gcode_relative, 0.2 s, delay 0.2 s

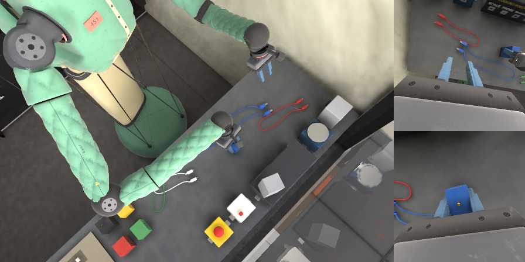R 716 -113 57, 33 -8 -94, -22 -98 0, 39. L 721 164 240, 32 -11 -94, -34 -94 0, 33. Base. Camera 825 -440 1336, -22 24 -95, 89 44 -9

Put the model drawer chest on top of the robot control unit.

T1 G91 G1 X-0.1 Y-0.1 Z37.7 A0.0 B0.0 C0.0 S29.4
